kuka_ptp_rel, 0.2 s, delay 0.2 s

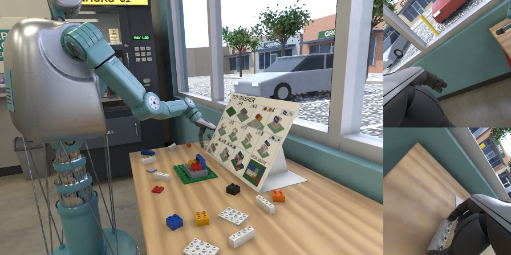R joints 38 8 -26 59 -19 -80 66, 565 -296 18, -13 -14 -98, 67 -74 2, 38, tips 15 10 124, 15 84 125, 6 44 72. L joints 18 -6 -27 137 -18 -115 15, 396 104 242, 0 0 -100, -100 0 0, 96, tips 15 12 123, 21 -106 124, 4 -106 125. Torso joints 319. Base. Camera -250 -1079 385, 65 72 -24, 73 -68 -7

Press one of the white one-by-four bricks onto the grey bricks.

R: PTP_REL {A1 -2.49, A2 1.92, A3 -0.10, A4 9.30, A5 1.14, A6 -5.03, A7 -4.79}
R: GRIP(23.4)
R: SET_middle({middle_x 0.0, middle_y 0.0, middle_z -1.7})
